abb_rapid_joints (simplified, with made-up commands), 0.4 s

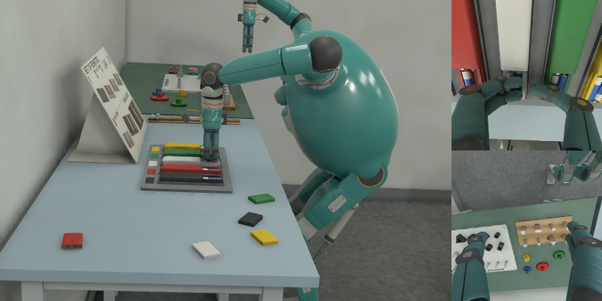R joints -40 94 104 121 -60 115 126, 283 -421 230, 0 0 -100, 0 100 0, 126, tips 0 -75 146, 12 74 147, -12 74 147. L joints 112 118 -97 114 -80 73 -68, 390 488 23, 0 0 -100, 7 -100 0, 12, tips 0 15 129, 12 -14 130, -12 -13 130. Torso joints 357. Base. Camera 348 2093 537, 0 -96 -29, -100 -2 6
T_ROB_R: MoveAbsJ [-39.9,93.9,103.9,120.6,-60.3,114.7,126.4], v10, fine, tool0;
T_ROB_R: g_MoveTo 126.1;
T_ROB_R: Set_thumb [0.0,-74.9,145.6];
T_ROB_R: Set_index [11.5,73.6,146.7];
T_ROB_R: Set_middle [-11.5,73.6,146.7];
T_ROB_L: MoveAbsJ [111.7,117.7,-96.9,113.5,-79.7,72.7,-67.9], v10, fine, tool0;
T_ROB_L: g_MoveTo 11.8;
T_ROB_L: Set_thumb [0.0,15.3,129.4];
T_ROB_L: Set_index [11.5,-13.8,130.3];
T_ROB_L: Set_middle [-11.5,-13.5,130.2];
Set_torso [357.4];
Set_base [0.0,0.0,0.0];

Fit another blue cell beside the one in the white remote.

T_ROB_L: MoveAbsJ [112.3,118.7,-95.0,112.3,-78.3,75.5,-69.9], v50, fine, tool0;
T_ROB_L: g_MoveTo 12.8;
T_ROB_L: Set_thumb [0.0,15.4,129.2];
T_ROB_L: Set_index [11.5,-14.3,131.1];
T_ROB_L: Set_middle [-11.5,-14.5,131.0];
Set_base [-0.1,0.1,0.0];
